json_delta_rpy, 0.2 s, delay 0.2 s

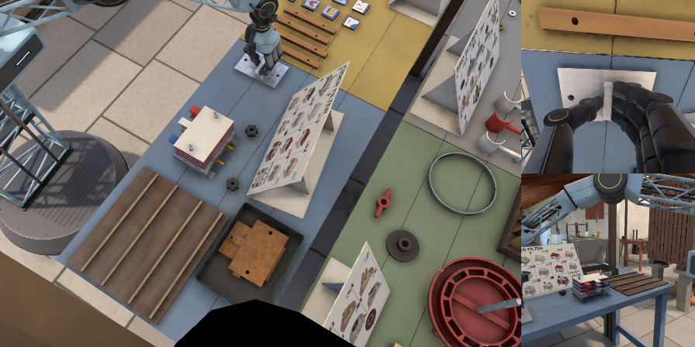R 705 628 27, 5 0 -100, 100 -7 5, 10, tips 0 -19 176, 30 15 178, 0 15 178, -30 15 178. Base. Camera 1105 -264 1222, -16 38 -91, 89 45 3

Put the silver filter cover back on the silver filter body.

{"arm": {"position": {"x": 0.6, "y": -0.4, "z": 28.1}, "grip": 0.00}}
